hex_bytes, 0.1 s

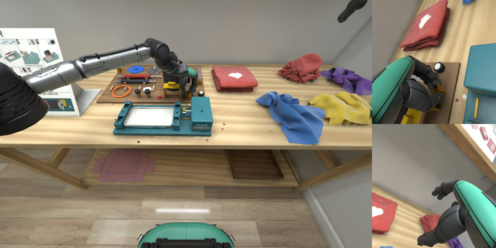R 326 20 369, 9 86 50, 15 -50 85, 86, tips 15 -4 125, 24 97 126, 6 97 126, -10 40 66, -21 39 59. L 11 326 459, 3 100 3, -78 5 -63, 10, tips 16 -33 124, 23 -59 125, 6 -58 126, -10 -40 63, -21 -39 56. Base. Head 0 34. Camera 372, 0 76 65, 100 0 0

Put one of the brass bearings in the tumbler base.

8008008008008008001998008008008008008008008008008008008008008008007F77F87A4800800800FFF8008008007FC8147F68008008008008008008037F37F5800800800800800
